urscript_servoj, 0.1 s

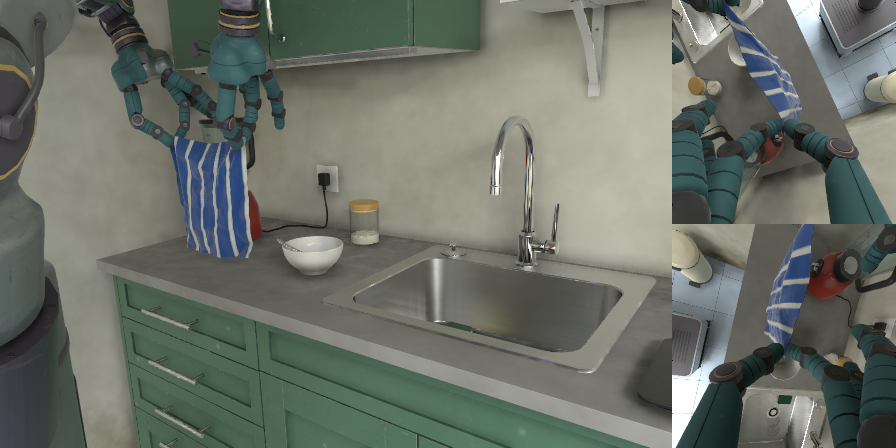R joints -33 49 0 73 -9 49 20, 759 302 1248, 20 33 -92, 93 25 29, 0, tips 0 -14 232, 37 125 232, 0 12 236, -37 124 232. L joints 38 40 19 50 -9 85 -53, 756 562 1248, 12 -36 -93, -86 42 -27, 0, tips 0 14 233, 37 -124 232, 0 -13 236, -37 -142 225. Torso joints 197. Camera -82 -665 1332, 75 62 -23, 63 -78 -4
servoj([-0.5820, 0.8568, 0.0075, 1.2684, -0.1562, 0.8533, 0.3428]) # right
rq_move(255) # right
set_thumb([0.000, -0.014, 0.232]) # right
set_index([0.037, 0.125, 0.232]) # right
set_middle([0.000, 0.012, 0.236]) # right
set_ring([-0.037, 0.124, 0.232]) # right
servoj([0.6592, 0.7067, 0.3398, 0.8809, -0.1542, 1.4780, -0.9179]) # left
rq_move(255) # left
set_thumb([0.000, 0.014, 0.233]) # left
set_index([0.037, -0.124, 0.232]) # left
set_middle([0.000, -0.013, 0.236]) # left
set_ring([-0.037, -0.142, 0.225]) # left
set_torso([0.197])

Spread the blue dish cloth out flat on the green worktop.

set_thumb([0.000, 0.011, 0.221]) # right
set_index([0.037, 0.124, 0.232]) # right
set_middle([0.000, -0.026, 0.216]) # right
set_ring([-0.037, 0.125, 0.232]) # right
set_thumb([0.000, -0.011, 0.220]) # left
set_middle([0.000, 0.025, 0.216]) # left
set_ring([-0.037, -0.142, 0.224]) # left
